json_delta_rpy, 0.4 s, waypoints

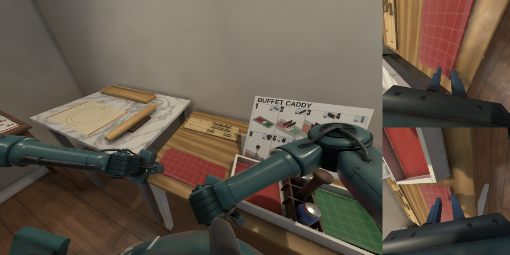R 353 -14 36, 56 -12 -82, -80 18 -57, 23. L 407 228 36, 56 -13 -82, -80 18 -58, 23. Base. Camera 114 17 505, 78 16 -61, 20 -98 0

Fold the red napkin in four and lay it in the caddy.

{"right": {"position": {"x": -17.2, "y": 4.4, "z": 47.7}, "rotation": {"roll": 1.6, "pitch": 8.9, "yaw": -0.1}}, "left": {"position": {"x": -18.5, "y": 4.0, "z": 48.5}, "rotation": {"roll": 2.3, "pitch": 9.1, "yaw": 0.2}}, "base": {"forward": 0.0, "left": -0.2, "turn_left": 0.0}}
